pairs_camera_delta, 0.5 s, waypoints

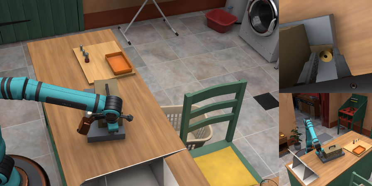R -140 181 1626, -9 54 84, 20 83 -51, 30. Base. Camera 1312, 5 -74 -67

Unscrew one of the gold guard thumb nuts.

position x=+0 y=+0 z=+0 rotation rx=+3.8 ry=-21.6 rz=-33.2 grip=-12 | base forward=+0 left=+0 turn_left=+0.0
